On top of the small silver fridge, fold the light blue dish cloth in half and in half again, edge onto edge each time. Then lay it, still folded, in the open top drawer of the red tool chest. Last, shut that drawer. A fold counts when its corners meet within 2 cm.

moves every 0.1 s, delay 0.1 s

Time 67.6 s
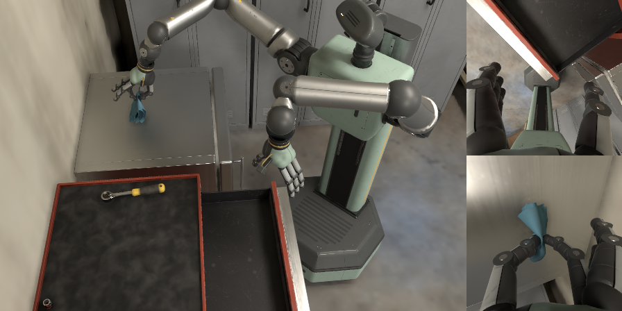C551 R401813582462592495409462488000t500487645i523578645m500504647r477587641e483735635 L522775459500600500424500565126t500576645i523426647m500426647r477426647e597705466

R525508498499500510500e516506523
R521506499499500509500
R512504499 L502500500
R505501500
hold
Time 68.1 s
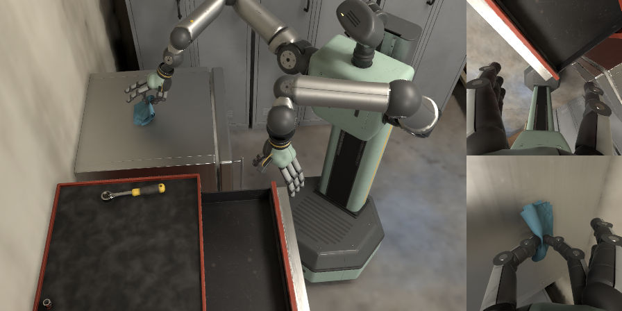C551 R409816581451587494414450488000t500487645i523578645m500504647r477587641e489736643 L522774459500600500424500565126t500576645i523426647m500426647r477426647e597705466

hold
hold
R503498500500500501500
R510502500499500505500
R517507500499500509500
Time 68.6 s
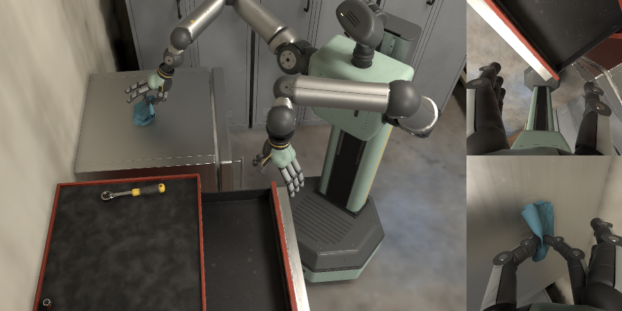C551 R410817581449586493415448489000t500487645i523578645m500504647r477587641e490736644 L522775459500600500424500565126t500576645i523426647m500426647r477426647e597705466

R521509500499500511500
R522510499498500512500
R522511499498499512500
R521511499498499512500
R520510499499500511500
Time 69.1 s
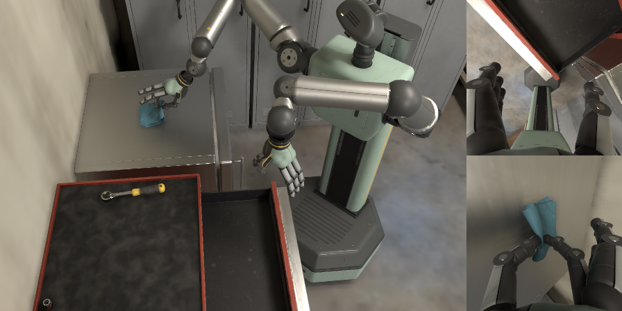C551 R420822581433574491427432490000t500487644i523578645m500505647r477587641e496733648 L522775459500600500424500565126t500576645i523426647m500426647r477426647e597705466

R517509499499500509500
R511505500499500505500
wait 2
R501499500
Rt500514494
R501498500t500510496i500507497m500485491r500504497
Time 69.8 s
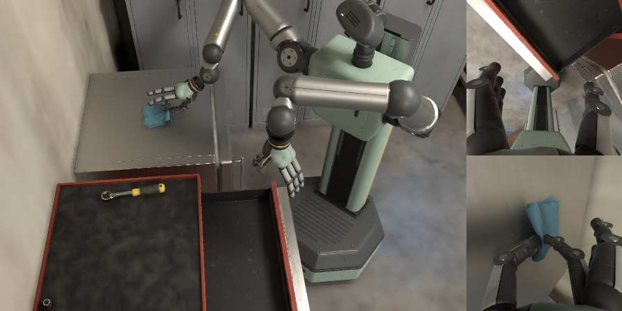C551 R425825581426566490435425491000t500487644i523578645m500505647r477587641e498733650 L522775459500600500424500565126t500576645i523426647m500426647r477426647e597705466

R501497500t500501499i500517491m500500497r500507495
R501496500t500495500i500519489m500511499r500514489
R503495501t500494501i500516489m500512500r500513490
R510488502t500493501i500510492m500513501
R515480502502498499500t500496501i500507494m500506501
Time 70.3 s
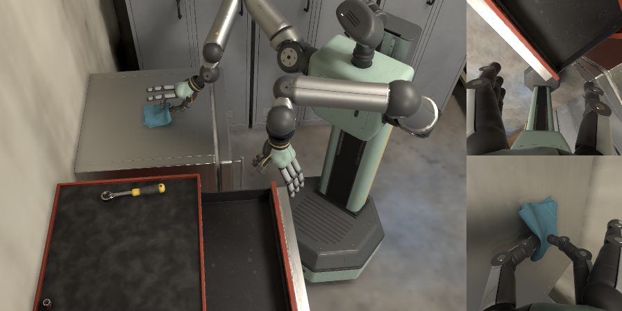C551 R426824581426566490434425491013t500483645i523597634m500514646r477600631e498732650 L522775459500600500424500565126t500576645i523426647m500426647r477426647e597705466

R510477501509491492500t500499500m500501500
R501478500515483485500m500499500
R494482500518479481500
R490485499519478481500
R487490495517475483500e480491478
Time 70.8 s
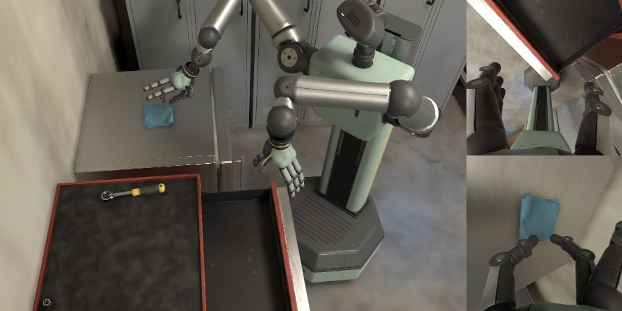C551 R427813581448585491427451452018t500481645i523603629m500517647r477602629e501724646 L522775459500600500424500565126t500576645i523426647m500426647r477426647e597705466

R486494492515472486500
R485498491512470489500
R484501490509468491500
R482503489509467491500
R482503489509467491500e476492461
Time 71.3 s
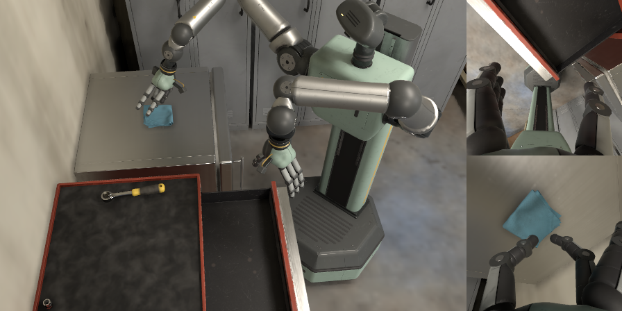C551 R419813577472595489456477413018t500481645i523603629m500517647r477602629e493722636 L522775459500600500424500565126t500576645i523426647m500426647r477426647e597705466

R482503488509467491500e478489454
R482503488508467492500e478491448
R483503488508467492500
R484504488508467492500
R488507490507467494500
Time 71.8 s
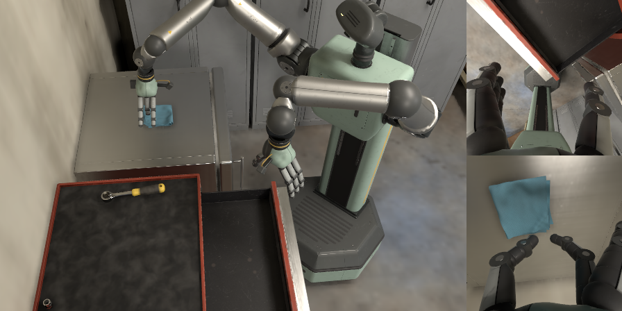C551 R408816570496600496520497402018t500481645i523603629m500517647r477602629e479717604 L522775459500600500424500565126t500576645i523426647m500426647r477426647e597705466

R492510494504469496500
R497511498502473499500
R501510501501479500500
R502505501500488501500
hold
